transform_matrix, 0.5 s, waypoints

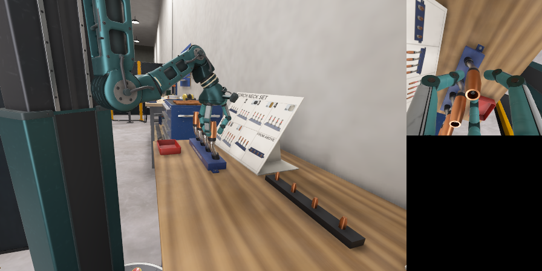R 234 261 136, 1 0 -100, -85 -52 0, 44, tips 0 -31 153, 26 15 153, -26 15 153. Base. Camera 415 -341 283, -32 91 -26, 94 34 4
matrix: 0.522 -0.853 0.006 0.234 -0.853 -0.522 -0.001 0.261 0.004 -0.005 -1.000 0.136; gripper: 0.044; thumb: 0.000 -0.031 0.153; index: 0.026 0.015 0.153; middle: -0.026 0.015 0.153
base: 0.000 0.000 0.000

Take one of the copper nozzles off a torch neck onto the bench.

matrix: 0.522 -0.853 0.006 0.238 -0.853 -0.522 -0.001 0.261 0.004 -0.005 -1.000 0.136; index: 0.027 0.015 0.153; middle: -0.027 0.015 0.153
